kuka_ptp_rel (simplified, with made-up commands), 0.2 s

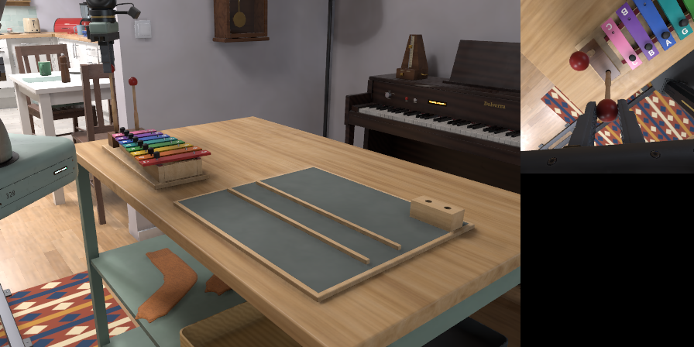R joints -68 26 31 99 -15 59 88, 27 513 1037, 0 1 -100, 27 -96 -1, 24. Torso joints 531. Base. Camera 776 -671 1186, -24 91 -32, 97 26 0

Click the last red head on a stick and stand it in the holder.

PTP_REL {A1 -0.14, A2 0.32, A3 -0.13, A4 0.30, A5 -0.21, A6 -0.58, A7 0.19}
GRIP(14.6)
